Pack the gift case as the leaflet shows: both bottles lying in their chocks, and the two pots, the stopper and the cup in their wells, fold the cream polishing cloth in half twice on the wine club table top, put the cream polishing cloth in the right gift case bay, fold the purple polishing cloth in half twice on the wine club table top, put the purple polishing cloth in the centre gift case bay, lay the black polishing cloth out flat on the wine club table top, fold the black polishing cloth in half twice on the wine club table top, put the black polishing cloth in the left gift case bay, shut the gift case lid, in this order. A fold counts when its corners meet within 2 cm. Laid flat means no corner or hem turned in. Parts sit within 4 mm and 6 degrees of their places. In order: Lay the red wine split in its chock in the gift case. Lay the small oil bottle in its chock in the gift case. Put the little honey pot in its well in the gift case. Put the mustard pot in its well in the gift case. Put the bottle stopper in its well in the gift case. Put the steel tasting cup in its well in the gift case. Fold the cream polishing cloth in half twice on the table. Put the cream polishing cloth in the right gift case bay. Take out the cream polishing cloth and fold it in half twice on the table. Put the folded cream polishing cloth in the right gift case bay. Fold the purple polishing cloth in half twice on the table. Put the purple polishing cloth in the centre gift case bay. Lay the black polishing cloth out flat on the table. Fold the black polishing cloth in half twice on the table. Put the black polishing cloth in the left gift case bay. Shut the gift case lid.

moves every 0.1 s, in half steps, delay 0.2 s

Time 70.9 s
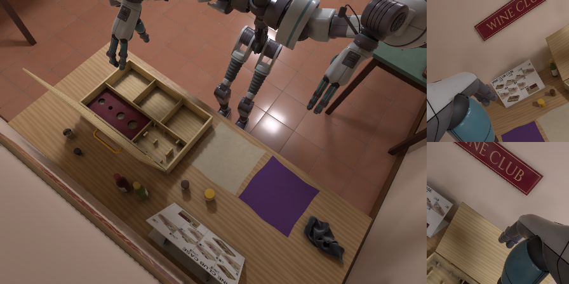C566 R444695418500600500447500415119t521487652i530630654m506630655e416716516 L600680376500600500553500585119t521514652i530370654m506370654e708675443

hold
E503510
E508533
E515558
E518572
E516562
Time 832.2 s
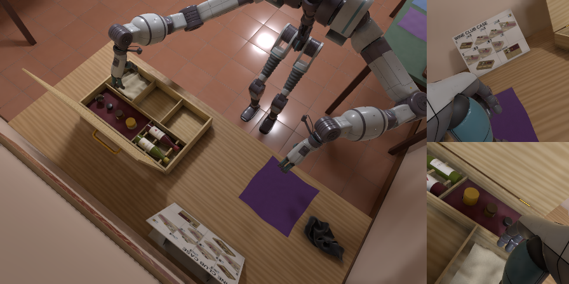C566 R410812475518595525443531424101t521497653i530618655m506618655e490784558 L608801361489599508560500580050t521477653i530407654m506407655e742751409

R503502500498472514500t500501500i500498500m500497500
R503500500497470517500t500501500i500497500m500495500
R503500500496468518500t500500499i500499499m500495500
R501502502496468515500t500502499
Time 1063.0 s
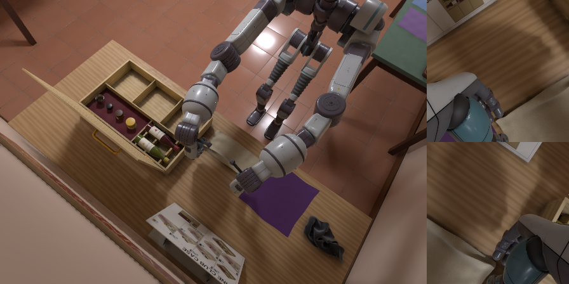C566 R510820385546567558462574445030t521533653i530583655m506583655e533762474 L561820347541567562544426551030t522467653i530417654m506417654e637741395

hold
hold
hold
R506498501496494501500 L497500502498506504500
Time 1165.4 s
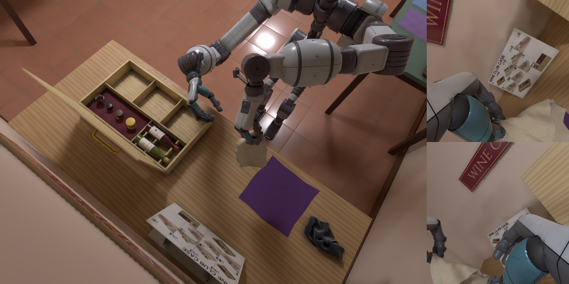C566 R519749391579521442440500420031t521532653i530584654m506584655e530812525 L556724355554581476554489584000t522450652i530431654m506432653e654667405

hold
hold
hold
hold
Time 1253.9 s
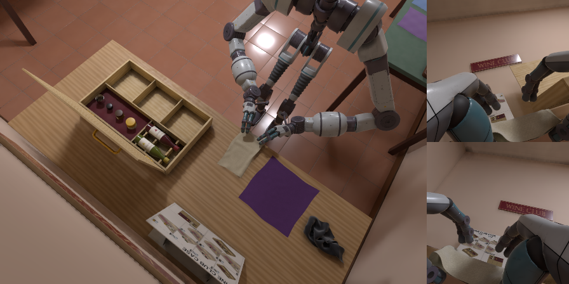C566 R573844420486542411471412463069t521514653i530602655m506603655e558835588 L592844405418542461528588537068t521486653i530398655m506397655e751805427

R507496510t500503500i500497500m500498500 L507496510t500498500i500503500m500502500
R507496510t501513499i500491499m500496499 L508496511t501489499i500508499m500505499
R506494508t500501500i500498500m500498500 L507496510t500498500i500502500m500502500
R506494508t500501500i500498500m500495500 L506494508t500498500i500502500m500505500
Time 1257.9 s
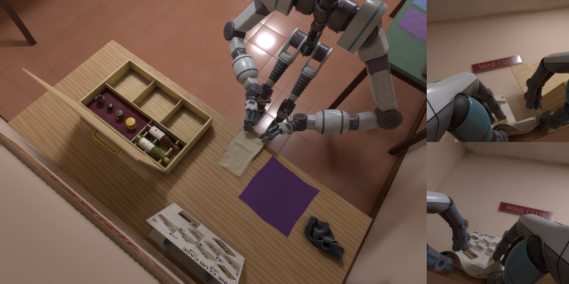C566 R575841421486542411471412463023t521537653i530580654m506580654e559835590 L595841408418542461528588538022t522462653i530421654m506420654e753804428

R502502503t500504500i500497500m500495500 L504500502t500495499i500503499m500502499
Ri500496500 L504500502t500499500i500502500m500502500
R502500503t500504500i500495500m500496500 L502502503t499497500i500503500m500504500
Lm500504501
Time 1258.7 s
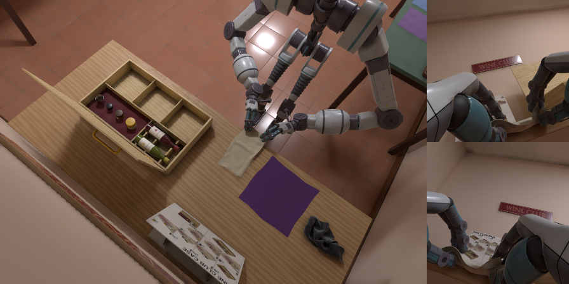C566 R576842422486542411471412463007t522544653i530572655m506571654e559834591 L595842408418542461528588538009t521456653i530427654m506427655e754804429

Rt499504500i500495500m500495500 Lt500496500i500505500m500505500
Rt500505500i500494500m500495500 Lt500495500i500506500m500506500
R502500499i500493499m500495499 Li500505500m500505500
Rt500507498i500494498m500497498 Lt500495500i500507499m500504500
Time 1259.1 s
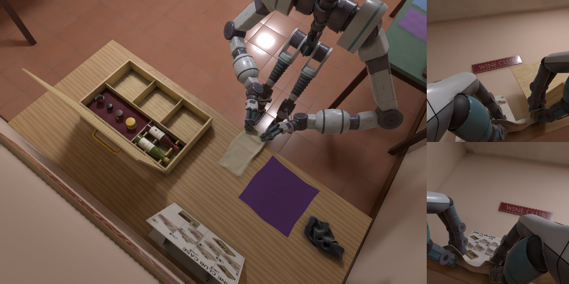C566 R576842423486542411471412463000t521547654i530568655m506566655e559834591 L596842409418542461528588538000t521453653i530432655m506434655e754804429

Rt501514496i500491497m500495498 Lt500494499
Rt501519494i499489496m500493497 Lt501492498i500507498m500503499
Lt501486496i499510497m500505498
Lt501483494i499512496m501506497
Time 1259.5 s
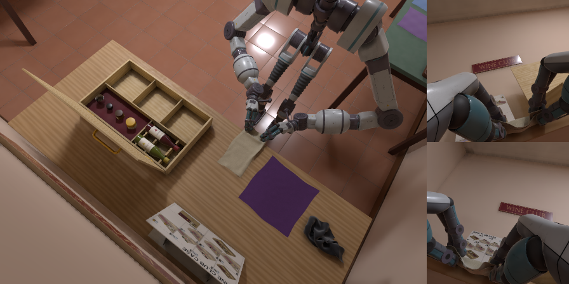C566 R576842423486542411471412463000t522546654i530565656m506565655e559835591 L596842409418542461528588538000t521453655i530434656m506438656e754804429

hold
Lt502482494
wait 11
R497494500506500498500 L499494498505500496500
R496486498511500495500 L499486496510500493500
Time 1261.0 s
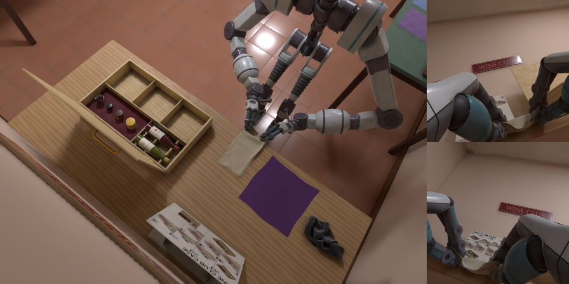C566 R576842423486542411471412463000t521548654i529565656m505562655e559835591 L596842409418542461528588538000t521453655i530435656m506439655e754804429

R496476498515500489500 L499476496515502489500e510474483
R496474498517500486500 L499476496516502488500e512470479
R495472496518500487500 L498472494518502487500
R494474495518500487500 L498474494519500486500
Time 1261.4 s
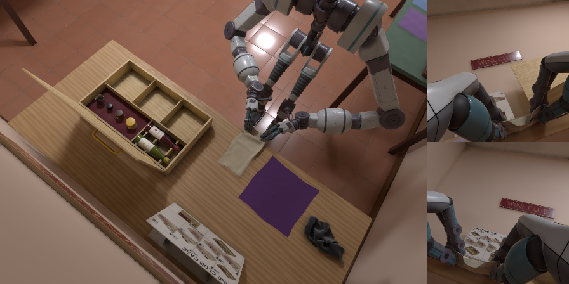C566 R576839422488549413468415457000t521548654i529565656m505562655e560835591 L596840408420548464532585543000t521453655i530435656m506439655e756801427

R493472493519500486500 L497474492519500486500
R493474490521500485500 L496474491521500485500
R492474489523500484500 L496474488520500483500
R489476488523500484500 L493474487522500482500
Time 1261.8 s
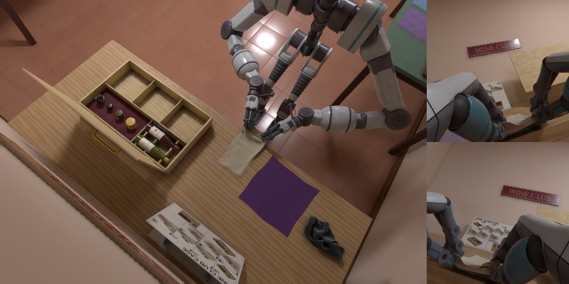C566 R575834422493560420460425447000t521548654i529565656m505562655e552832588 L595835407425560471539575553000t521453655i530435656m506439655e757795423

R488476487523500484500e435466451 L492476486523500484500
R487476485524500482500e438464448 L492476486523502484500
R486474483524500482500e444466447 L493476483522502482500
R486476483524498482500 L492476481523500481500
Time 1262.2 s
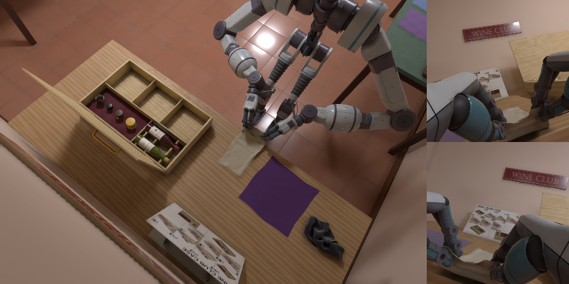C566 R573830420500572430452439437000t521548654i529565656m505562655e540826579 L594830405433571481547561564000t521453655i530435656m506439655e756788416

R484478482524500482500 L489480481523500481500
R482476478524500482500 L486480478524500482500e471452457
R481480477524500482500 L484482474525500480500
R477482475524500482500 L482480471525500480500
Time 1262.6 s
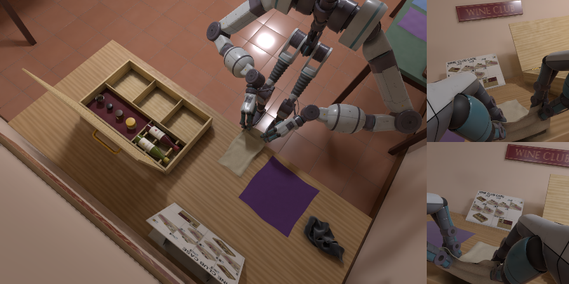C566 R571826416510582443446457428000t521548654i529565656m505562655e530820568 L593826403442581494554544572000t521453655i530435656m506439655e752779408

R476484473524500482500 L481482470525500480500
R477484472526500481500 L481484470523500481500
R477484472526500481500e473466438 L481484470523500481500
R476484470524500482500e477466440 L481484470525500480500
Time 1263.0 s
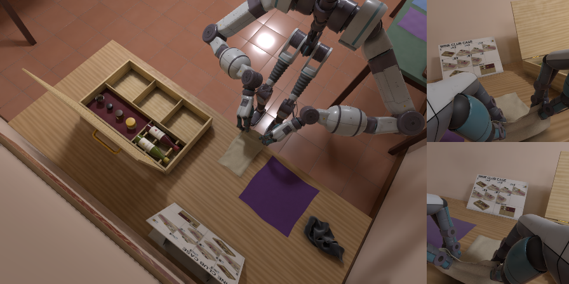C566 R568823412521588458442477422000t521548654i529565656m505562655e524815557 L589823398453588509558523578000t521453655i531435656m506439655e745771400

R473488470523500484500e482470444 L479488468524500482500
R472490468523500484500e487474445 L478490466523500484500
R474494467521502485500e493476446 L477494465520500483500
R471494467519502486500 L476494463520500483500
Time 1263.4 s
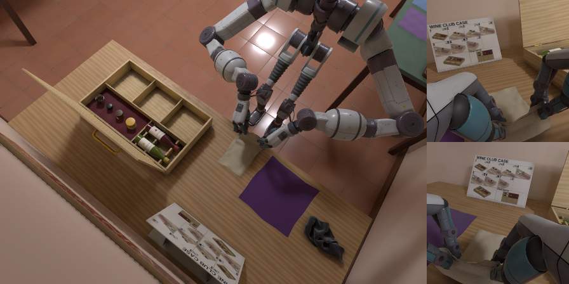C566 R564820407533591473440498420000t521548654i529565656m505562655e520809545 L586820393464590524560502580000t521453655i531435656m506439655e737765394

R470496465519500486500 L476498463520500483500
R470498465519500486500 L475500466518500484500
R469498463519502486500 L474500464518500484500
R470500462519502486500 L476502463518500484500e447490484
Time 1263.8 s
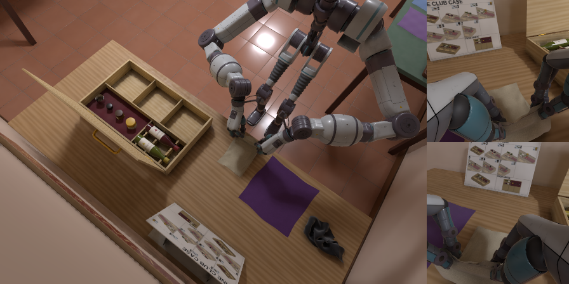C566 R559819401543589487441517421000t521548654i529565656m505562655e519804534 L581819387475589538560484579000t521453655i531435656m506439655e727761390

R472502464519502486500 L476504463517500486500e445490485
R473506465518500487500 L477508465517500486500
R473514470516500488500 L478512466517500486500
R473516470516502488500 L479514468515500487500
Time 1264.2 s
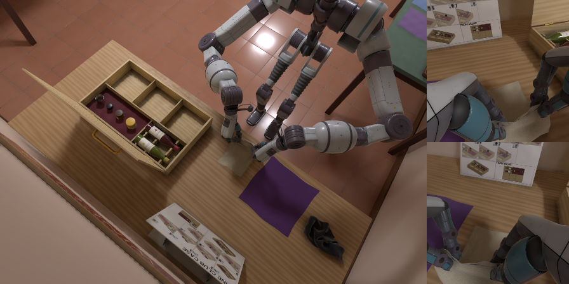C566 R554818394552585499444534425000t521548654i529566656m505562655e519800523 L576819380484585550557467575000t521453655i531435656m506439655e716760386

R473518470516502488500 L479516468515498487500
R475518469516502488500 L479518468515498487500
R473520470517502490500 L478518466515500487500
R475520471516502491500 L479520468513500488500
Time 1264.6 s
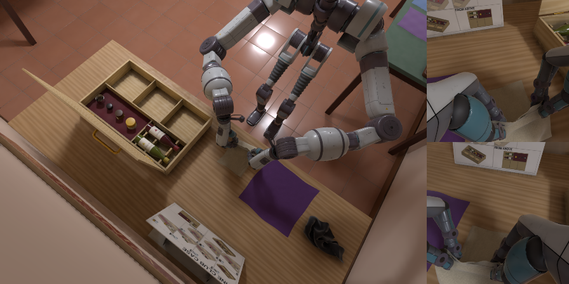C566 R550821389560580510448548429000t521548654i529566656m505562655e521796514 L572821375491580560553453570000t521453655i531435656m506439655e705760385

R479516478511502492500 L484516477511500492500
R485514486506502495500 L491512487508500494500
L498504494
R496502498501500502500
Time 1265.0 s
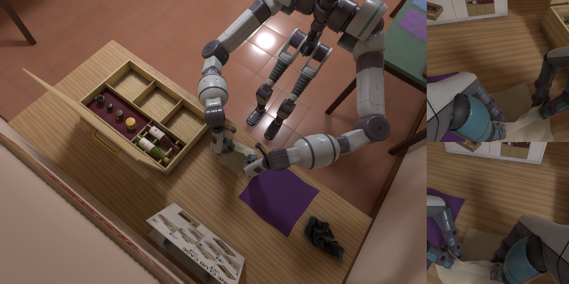C566 R546824383566573518452559435000t521549654i529566656m505562655e524793504 L568825369497573568549442565000t521453655i531435656m506439655e693762385

L502500499499500498500
L502502499
R496504501
hold
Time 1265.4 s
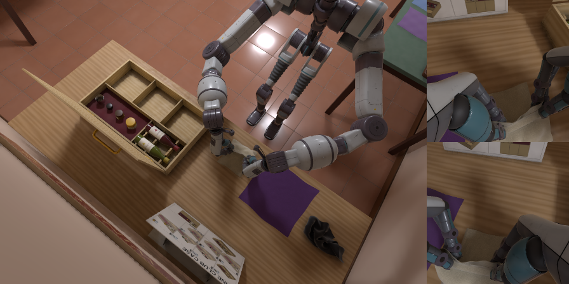C566 R546825383566572519452561436000t521549654i529566656m505562655e525792503 L568825369499572569549440563000t521453655i531435656m506439655e691762385

hold
hold
hold
hold
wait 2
